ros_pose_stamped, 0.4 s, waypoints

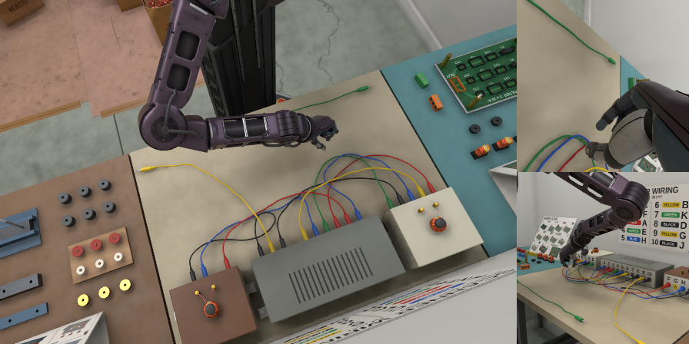R 353 -120 88, 51 9 -85, -26 96 -6, 8, tips 12 25 104, 13 54 105, 5 37 63, -8 34 55, -18 33 50. Base. Camera 544 -514 965, -28 23 -93, 72 69 -5
pose: {position: {x: 0.3535, y: -0.1203, z: 0.0877}, orientation: {x: -0.135, y: 0.953, z: 0.007, w: 0.271}}
gripper: {position: 0.0079}
thumb: {thumb_x: 0.0121, thumb_y: 0.0247, thumb_z: 0.1042}
index: {index_x: 0.0130, index_y: 0.0539, index_z: 0.1050}
middle: {middle_x: 0.0052, middle_y: 0.0366, middle_z: 0.0626}
ring: {ring_x: -0.0081, ring_y: 0.0339, ring_z: 0.0553}
little: {little_x: -0.0180, little_y: 0.0330, little_z: 0.0499}
base: {forward: 0.0000, left: 0.0000, turn_left: 0.000}

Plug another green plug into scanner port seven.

pose: {position: {x: 0.3195, y: 0.0292, z: 0.0657}, orientation: {x: -0.361, y: 0.890, z: 0.097, w: 0.260}}
gripper: {position: 0.0083}
thumb: {thumb_x: 0.0125, thumb_y: 0.0244, thumb_z: 0.1043}
index: {index_x: 0.0125, index_y: 0.0540, index_z: 0.1051}
middle: {middle_x: 0.0051, middle_y: 0.0365, middle_z: 0.0626}
little: {little_x: -0.0179, little_y: 0.0330, little_z: 0.0503}
